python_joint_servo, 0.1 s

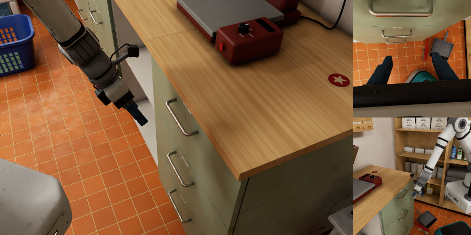R joints -88 33 122 -63 30 97, 179 472 230, 45 14 -88, 68 -69 24, 70. Torso joints 489. Camera 477 -40 818, -24 65 -72, 94 35 0
arm.servo_j([-1.531, 0.572, 2.130, -1.101, 0.527, 1.692])
arm.gripper.move(0.070)
torso.move(0.489)

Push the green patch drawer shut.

finish()
